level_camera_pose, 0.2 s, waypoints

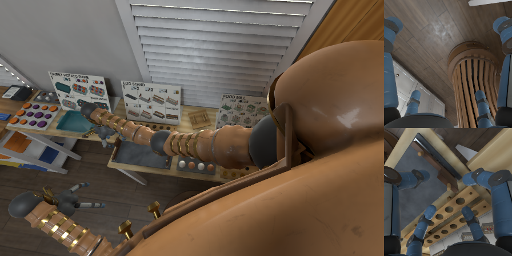R -492 865 429, -1 100 -1, 13 2 99, 94, tips 0 -58 179, 50 0 179, 0 56 179, -49 0 179. L -566 860 31, 1 100 0, -7 0 100, 195, tips 0 110 179, 110 0 179, 0 -110 179, -110 0 179. Base. Camera 991, 0 86 50, 100 0 0
R377716357499600499513502599094t500500500i500500500m500500500r500500500 L358715258501600500493500600195t500500500i500500500m500500500r500500500 B500500500

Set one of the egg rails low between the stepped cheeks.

R383713360500600498494502600098t500499500i505500500m500502500r495500500 L358715258500600500493500600195
